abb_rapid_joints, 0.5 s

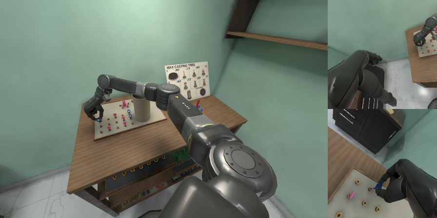R joints 88 32 -82 57 109 -63 -47, 640 -169 82, 0 0 -100, 41 91 0, 2, tips 15 33 124, 16 57 125, 7 44 64, -10 41 57, -21 41 52. L joints 139 20 -67 88 97 -116 71, 367 50 510, 0 1 -100, -100 0 0, 96, tips 15 12 123, 21 -106 124, 4 -106 125, -13 -107 122, -28 -104 102. Torso joints 252. Head -49 37. Camera 97 -67 532, 48 -60 -64, -75 -66 6
T_ROB_R: MoveAbsJ [87.9,31.7,-81.9,57.0,108.8,-63.4,-46.9], vmax, fine, tool0;
T_ROB_R: g_MoveTo 2.4;
T_ROB_R: Set_thumb [15.2,33.2,124.2];
T_ROB_R: Set_index [16.1,57.3,125.5];
T_ROB_R: Set_middle [6.6,44.0,63.9];
T_ROB_R: Set_ring [-9.5,40.8,57.0];
T_ROB_R: Set_little [-21.4,40.6,51.6];
T_ROB_L: MoveAbsJ [139.0,19.7,-66.5,88.1,96.8,-116.2,71.2], vmax, fine, tool0;
T_ROB_L: g_MoveTo 96.0;
T_ROB_L: Set_thumb [15.3,12.0,123.1];
T_ROB_L: Set_index [21.1,-105.7,124.2];
T_ROB_L: Set_middle [4.0,-106.2,125.3];
T_ROB_L: Set_ring [-12.5,-106.9,121.5];
T_ROB_L: Set_little [-28.1,-104.4,102.2];
Set_torso [251.9];
Set_head [-48.9,36.6];

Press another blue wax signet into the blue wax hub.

T_ROB_R: MoveAbsJ [90.7,35.6,-84.6,63.3,110.4,-62.8,-43.9], vmax, fine, tool0;
T_ROB_R: g_MoveTo 0.4;
T_ROB_R: Set_thumb [16.1,43.4,120.5];
T_ROB_R: Set_index [17.3,46.7,122.2];
T_ROB_R: Set_middle [6.5,44.3,63.1];
T_ROB_R: Set_ring [-10.2,43.3,55.6];
T_ROB_R: Set_little [-21.6,42.1,50.4];
T_ROB_L: MoveAbsJ [139.3,19.6,-66.4,87.8,96.9,-116.3,71.1], vmax, fine, tool0;
Set_torso [250.3];
